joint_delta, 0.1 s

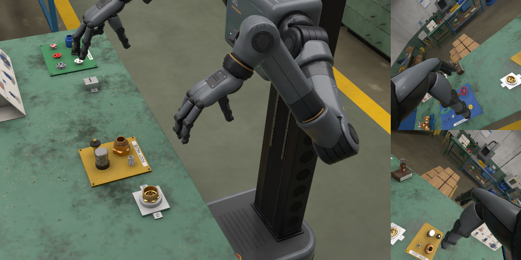R joints 102 41 -63 83 -107 91 -118, 568 47 447, 0 0 -100, 100 0 0, 96, tips 17 -13 122, 29 106 123, 6 107 125, -13 40 67. L joints 14 63 31 129 72 -110 26, 451 405 430, 0 0 -100, -100 0 0, 96, tips 17 13 122, 29 -106 123, 6 -107 125, -18 -107 121. Torso joints 703. Base. Camera 836 1180 1106, -33 -70 -63, -91 41 2

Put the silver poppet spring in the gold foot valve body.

R500503501505500501502500t500500500r500500500 L499499503503501498501500 B517501565
